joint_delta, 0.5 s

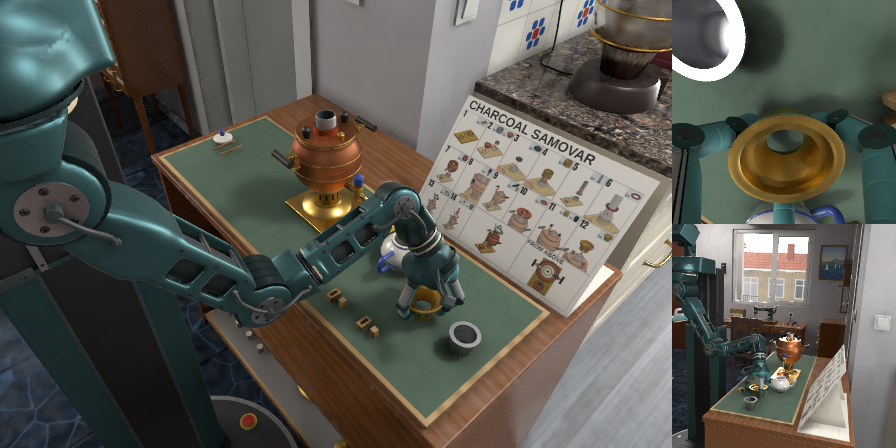R joints -81 28 84 -30 -85 -134, 215 479 41, 0 0 -100, -86 -50 -1, 49, tips 0 -33 151, 29 17 152, -27 16 152. Torso joints 633. Base. Camera 563 -23 778, -57 47 -67, 63 77 0

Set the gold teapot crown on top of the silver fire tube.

R500508520501475485485t500505499i485493495m514494495 B500500500
